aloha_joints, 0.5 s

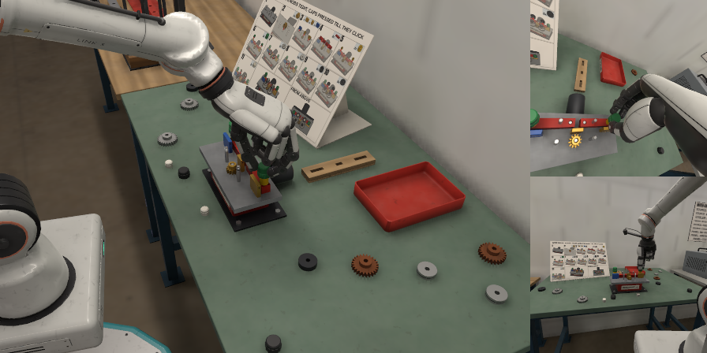R joints -19 -12 127 -46 45 47, 531 94 139, 0 1 -100, 95 -31 0, 16, tips 23 46 176, 35 82 179, 8 84 178, -14 61 79, -31 60 72. Torso joints 392. Base. Camera 358 -676 755, 17 75 -64, 98 -22 0
[-0.324, -0.207, 2.210, -0.805, 0.794, 0.819, 0.11, 0.023, 0.046, 0.176, 0.035, 0.082, 0.179, 0.008, 0.084, 0.178, -0.014, 0.061, 0.079, -0.031, 0.060, 0.072, 0.392, 0.000, 0.000, 0.000]

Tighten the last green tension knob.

[-0.459, -0.051, 2.056, -1.078, 1.281, 1.310, 0.00, 0.024, 0.057, 0.173, 0.032, 0.073, 0.175, 0.009, 0.077, 0.175, -0.015, 0.062, 0.079, -0.030, 0.059, 0.072, 0.392, 0.000, 0.000, 0.000]
